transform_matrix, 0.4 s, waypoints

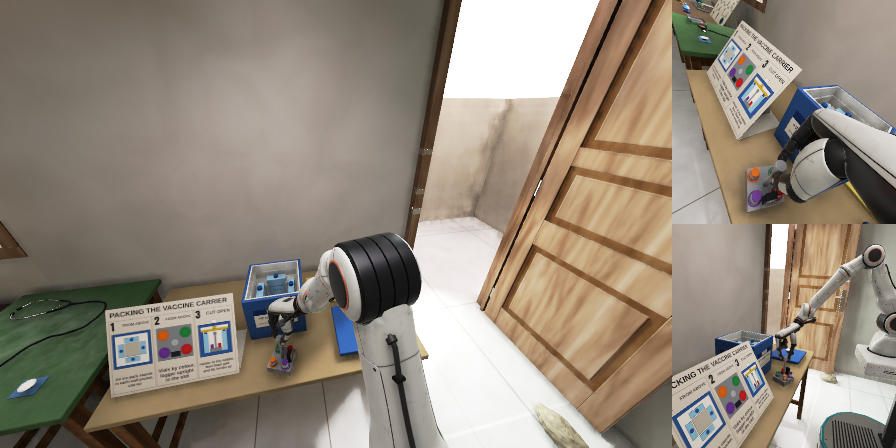R 595 170 153, -11 18 -98, 87 50 0, 6, tips 21 46 176, 23 85 178, 10 62 91, -14 59 81, -31 59 73. Base. Camera 29 130 900, 84 -26 -47, -30 -96 0
matrix: -0.486 0.867 -0.106 0.595 0.848 0.498 0.181 0.170 0.210 -0.002 -0.978 0.153; gripper: 0.006; thumb: 0.021 0.046 0.176; index: 0.023 0.085 0.178; middle: 0.010 0.062 0.091; ring: -0.014 0.059 0.081; little: -0.031 0.059 0.073
base: 0.000 0.000 0.000

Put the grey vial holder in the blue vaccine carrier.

matrix: -0.486 0.867 -0.106 0.595 0.848 0.498 0.182 0.170 0.211 -0.002 -0.978 0.169; gripper: 0.000; thumb: 0.023 0.065 0.171; index: 0.026 0.065 0.171; middle: 0.010 0.064 0.089; ring: -0.015 0.061 0.080; little: -0.030 0.059 0.073
